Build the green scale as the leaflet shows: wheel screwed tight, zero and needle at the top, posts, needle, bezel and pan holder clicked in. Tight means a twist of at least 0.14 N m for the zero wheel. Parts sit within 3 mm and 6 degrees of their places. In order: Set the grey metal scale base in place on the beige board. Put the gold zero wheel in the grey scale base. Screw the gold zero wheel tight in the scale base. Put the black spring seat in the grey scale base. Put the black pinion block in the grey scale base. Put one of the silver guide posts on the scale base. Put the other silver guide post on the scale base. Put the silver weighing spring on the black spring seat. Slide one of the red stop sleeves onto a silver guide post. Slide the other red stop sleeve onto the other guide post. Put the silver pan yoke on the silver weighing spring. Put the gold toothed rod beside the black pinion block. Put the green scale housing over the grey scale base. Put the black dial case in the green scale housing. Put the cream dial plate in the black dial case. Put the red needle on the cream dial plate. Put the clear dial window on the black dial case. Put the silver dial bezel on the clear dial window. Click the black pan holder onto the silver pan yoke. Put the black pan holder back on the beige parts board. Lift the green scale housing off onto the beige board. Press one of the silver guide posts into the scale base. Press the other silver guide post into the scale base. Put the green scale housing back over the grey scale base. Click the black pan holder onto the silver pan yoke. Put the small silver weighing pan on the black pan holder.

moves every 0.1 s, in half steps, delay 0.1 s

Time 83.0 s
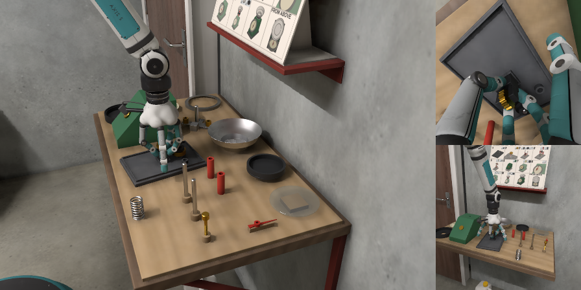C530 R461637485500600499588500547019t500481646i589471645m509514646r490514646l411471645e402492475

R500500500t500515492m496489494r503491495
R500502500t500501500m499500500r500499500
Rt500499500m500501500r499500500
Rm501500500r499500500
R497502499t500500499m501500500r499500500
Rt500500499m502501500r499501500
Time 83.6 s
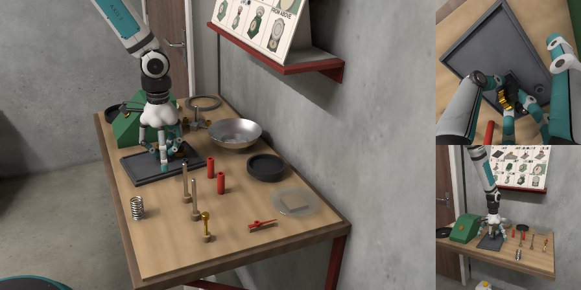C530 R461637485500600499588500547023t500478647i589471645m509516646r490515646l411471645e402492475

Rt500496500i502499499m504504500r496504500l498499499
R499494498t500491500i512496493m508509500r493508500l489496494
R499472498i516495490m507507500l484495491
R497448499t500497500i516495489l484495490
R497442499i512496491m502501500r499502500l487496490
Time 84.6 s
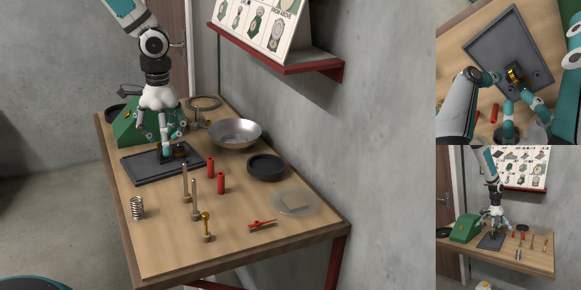C530 R463623480500600500585500552042t500471647i612464630m517523646r483524646l387463629e398482471

R531474427500466500500
R529480432498466501500
R529482432498466501500
R531482431500466500500
R534482425500468500500
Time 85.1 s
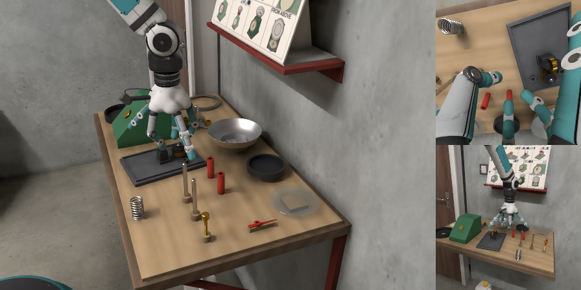C530 R472617461500600500565501576042t500471647i613464629m517523646r483524646l387463629e399483461

R533484423500472500500
R526492436500478500500
R518498455500486500500
R507500479499494498500
hold
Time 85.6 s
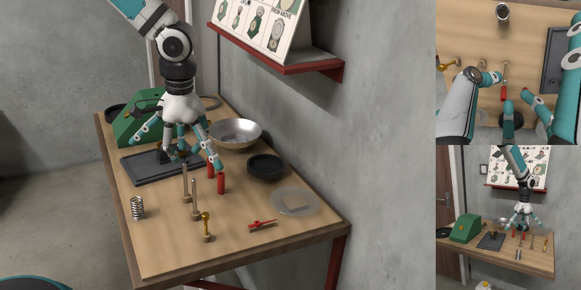C530 R480614443499600500546500589042t500471647i613464629m517523646r483524646l387463629e401488452

hold
R498498501500500500500
R498498501
R498502501t500502500m499499500r500499500
R496518502t500505500m497497500r502497500
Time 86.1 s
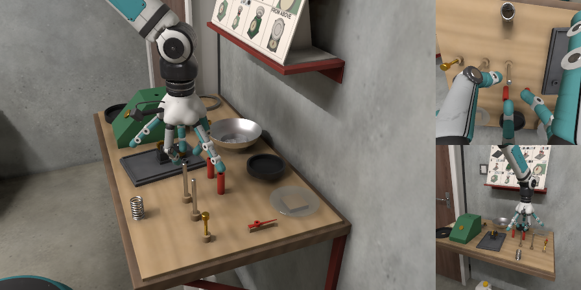C530 R481614443500600500545500589042t500471647i613464629m517523646r483524646l387463629e401488452

R496538502t500505500
R496546502t500505500m497496500r502497500
R498540501t500505500m497496500r502497500
R497522499t500505500m497496500r502497500
Rt500505500m497496500r502497500
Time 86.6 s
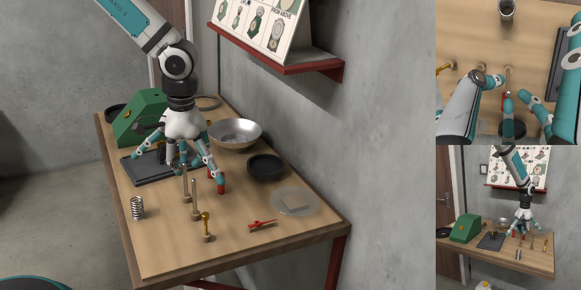C530 R480624443499600500545500589031t500478647i613464629m514519647r485520646l387463629e404494452

Rt500505500m497496500r503496500
Rt500505500m497496500
Rt500505500m497496500r503496500
Rt500505500m497496500r503496500
Rt500505500m497496500r503496500
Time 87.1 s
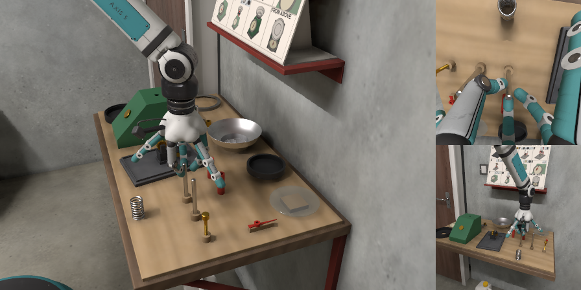C530 R480624443500600500545500589018t500486647i613464629m510514647r489516646l387463629e404495451

Rt500505500m497495500r503496500
Rt500505500m497495500r503496500
Rt500500499m499499499r503496500
Rt500500499r503496500
Rt500507496m495494496r503496497
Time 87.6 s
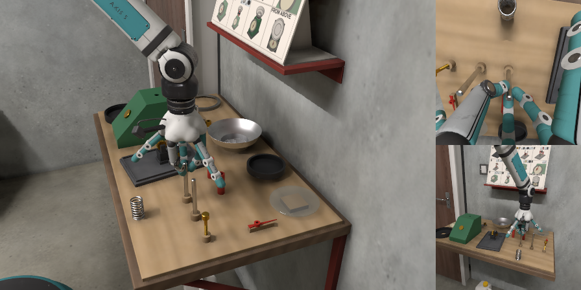C530 R480624443500600500545500589008t500490648i613464629m507510648r492511647l387463629e404494451

Rt500518490i495501504m490487492r507490492l503501502
Rt500523486i494502505m488483489r510487489l506502505
R496498502i494502505m489483488r510486489l506502505
R496496502t500520487i494502505l506502505
Ri494502505m489482487l506502505
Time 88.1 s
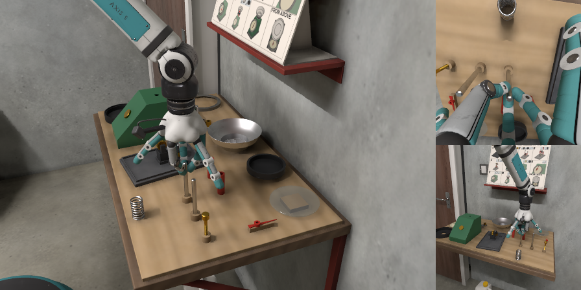C530 R480625443500600500545500589005t500492646i608465633m506510648r493510646l392465633e404494451

Ri494502504l506502505
Ri494502504l506502504
Ri494502504l506502504
R498488501i493502504
R498472501i493502504l505502503
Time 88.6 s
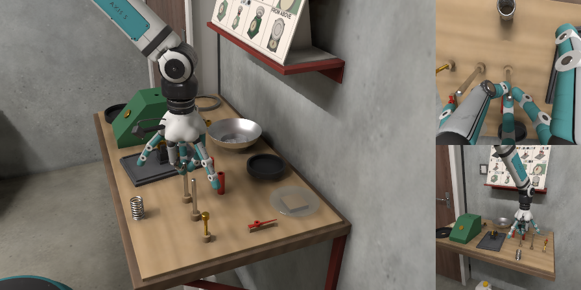C530 R480624443500600500545500589005t500492647i599468640m507510648r493509646l401468640e404494452

R495464509i493502504
R491466522500496500500
R485472546500492500500t500522485i496501502m488480485r512484487l503501501
R477474571502488499500t500524483m486478483r513483485
R472476592502484499500t500526480m485477481r514481483l502501501
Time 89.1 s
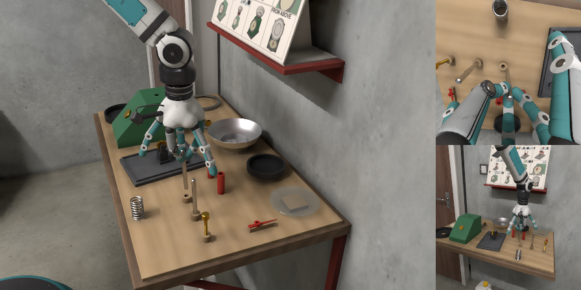C530 R479617448500600500543500590004t500492647i590470645m507510648r493509646l407470643e402488454

R470476597500480500500l503501501
R470476597500478500500
R470474597503476501500m485477481
R469476596503474501500
R471480595502470499500
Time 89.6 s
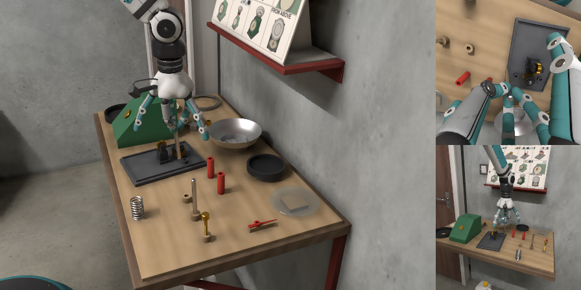C530 R472611474500600501525499597004t500493646i589471645m507509647r493509646l411471645e397480467

R474496591500468500500
R481516583500468500500
R489534563498472501500
R495538540498480501500
R498528519500490500500
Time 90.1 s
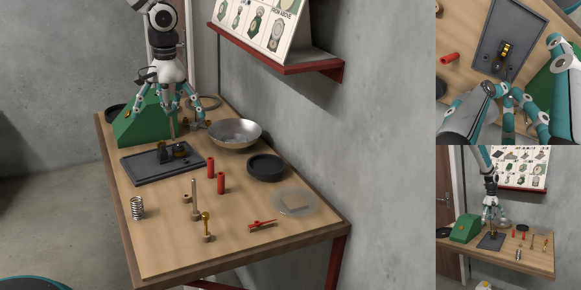C530 R466613497500600500497500600004t500493646i589471645m507509647r493509646l411471645e395480479

R498512505502496499500
hold
hold
hold
hold
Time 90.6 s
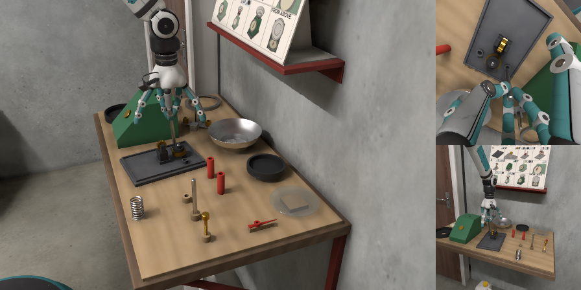C530 R466617500500600500492500600004t500493646i589471645m507509647r493509646l411471645e396483481

hold
R501498497
Rt500526481m485476480r515482484
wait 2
R499498498501500502500
R500502496501500506500
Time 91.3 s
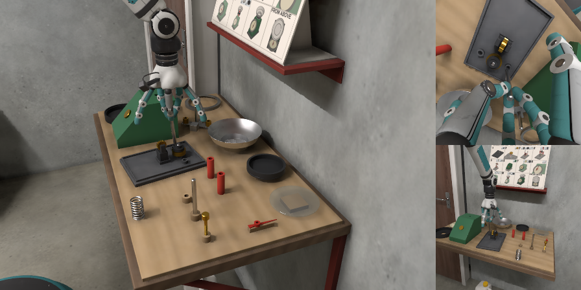C530 R467617500500600500492500600004t500492646i589471645m507509647r494509646l411471645e396483480

R500504496502500508500
R500508496502500508500
R500508496
R498508496
R497506499
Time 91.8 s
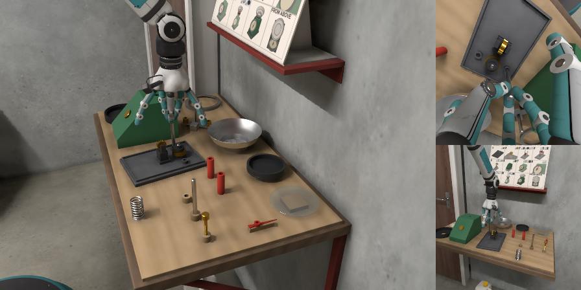C530 R467619499494600501492498600004t500492646i589471645m508509648r494509646l411471645e399487480

R497508499t501526481m483477480r513482485
R499508498
R499508498
R499504498500500500500
Rt501525481
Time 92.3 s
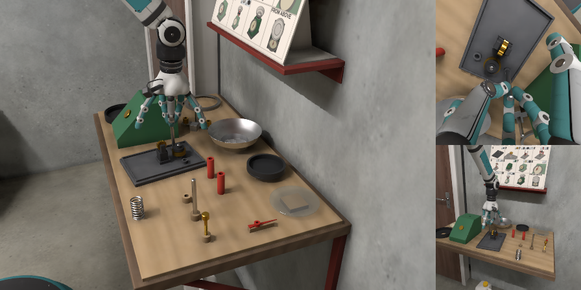C530 R467621499494600501492498600004t500493646i589471645m508509647r494509646l411471645e399488480

Rt501525481m482477479r513482484
R497502499t501525481
Rt501525481
Rt501513492m491487491r507490493
R496504497t500501500m500499500r500500501
Rt500499500m500501500r500501500
Rm500501500r500501500
Rt500499499m500500499r500500499
Rm500500499r500500499
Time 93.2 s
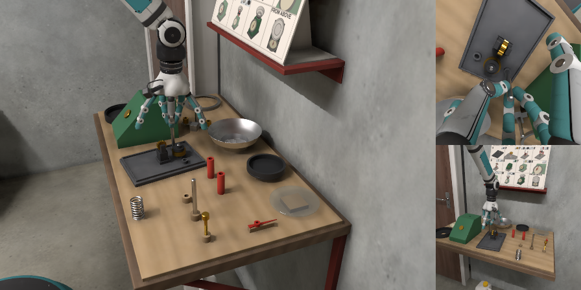C530 R467622499494600501492498600008t500491647i589471645m509511648r493511647l411471645e400489480

Rt500495499i502500499m502503499r497504499l498499499
Rt500489500i512496493m504506499r494508500l489496494
R499486498t500487500i515495491m505509499r491512500l487496492
R502462499t500489501i518494488m505508500r493509501l484495490
R504448494t500494500m503505500r496504501l486496490
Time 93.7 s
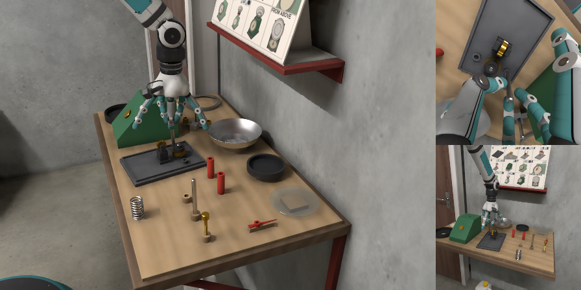C530 R467622499494600501492499600024t500481646i598468640m512515647r488518646l403468641e399488480

R505454482i509497493r499500501l489496492
R509468460r501498500
R516478429
R521486407501502497500i501500499l499500499
R521492398499502494500
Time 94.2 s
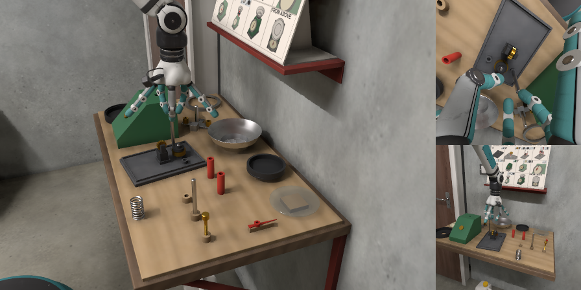C530 R469612490494600501492499600034t500475646i611464631m515520647r485521647l388463630e397482475

R521498398497502495500i502500498
R524502399497502495500
R526504398i503499497
R526502400
R526502400499502498500
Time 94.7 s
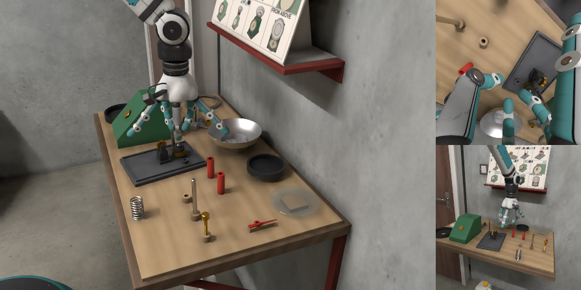C530 R476612463498600500494499600034t500475646i611464631m515520647r485520646l387464629e399483461

R526504398
R526504400
R524506404499500498500
R520506419
R515506439
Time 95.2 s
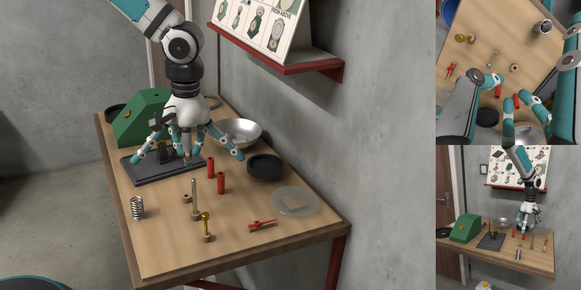C530 R483613438499600500494499600034t500475646i612464630m515520647r485520646l387464629e402491448

R507504465
R502502486
hold
hold
hold
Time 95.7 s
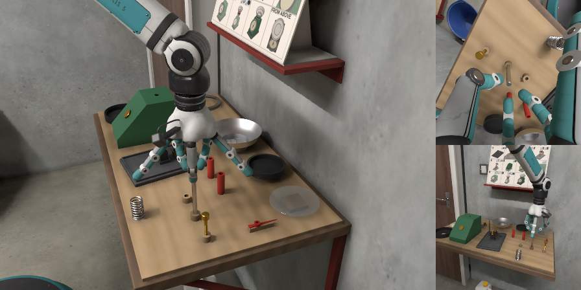C530 R487615426499600500495500600034t500475646i612464630m515520647r485520646l387464629e404496444

hold
R496496502
hold
R496496502
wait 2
R496518502499500498500t500503500i501499499m498497500r502497500
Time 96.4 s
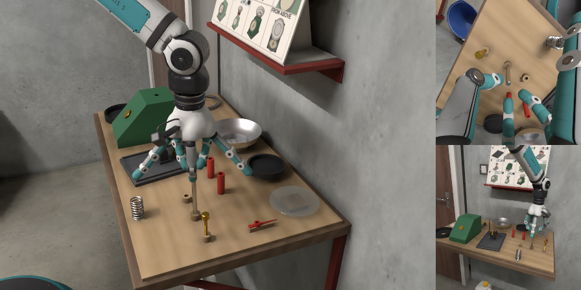C530 R486614426499600500495500600034t500475646i612464630m515520647r485520646l387464629e403495444

R497540504t500504500m497496500r503496500
R497546504t500504500m497496500
R498538501t500504500i501500499m497496500r503496500
R497522499t500504500m497496500r503496500
Rt500504500m497496500r503496500
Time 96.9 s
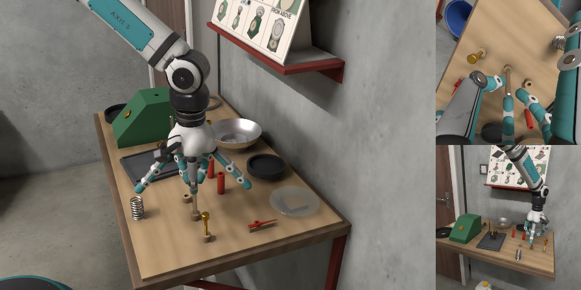C530 R486624427500600500495500600023t500480646i612463630m512516647r488516647l387464629e406501444

Rt500504500m497495500r503496500
Rt500504500m497495500r503496500
Rt500504501m496495500r503496500
Rt500504500m496495499r503495499
Rt500505500m496495499r503495499
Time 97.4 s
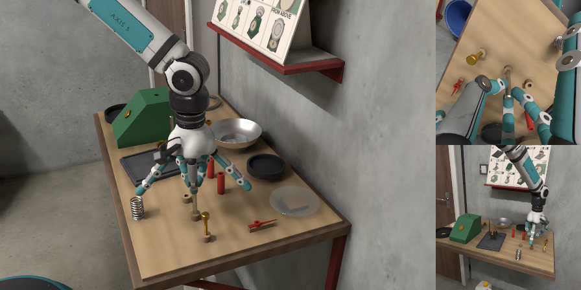C530 R487624427500600500495500600010t500486647i611464631m507509647r492510647l387464629e406502444

Rt500506500m495494502r504495500
Rt500505497m496496497r503497497
Rt500515490i499500501m490487488r509489491l504501504
R496498500t500524481i496501503m485480478r514482483l506502505
R498482501t500526480i493502506m484479478r515481482l506502505
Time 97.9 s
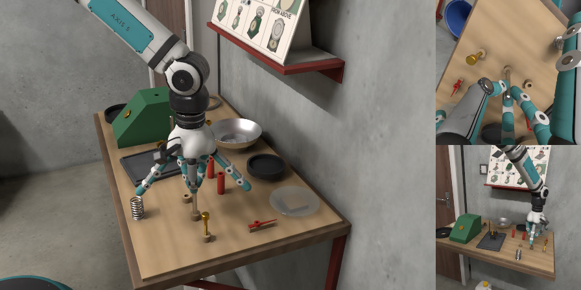C530 R486625427500600500495500600004t500489646i611464631m506507648r494508647l389464631e406502444

R498466501t500524482i494502505r514481484l506502505
R496462506i494502505m484479480l506502505
R493468517i494502504r514481484l506502505
R490478543l506502504
R485486570i497501502l505501503
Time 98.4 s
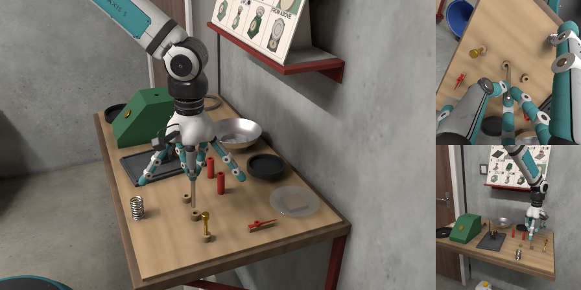C530 R486617429500600500495500600003t500490646i601467639m506507647r494508646l398467638e404497445

R482490589i495502503l504501502
R480492595i494502503l505501503
R481494592502498499500t500523483i496502503l505502503
R480496590502496499500i496501502l505502503
R481496592
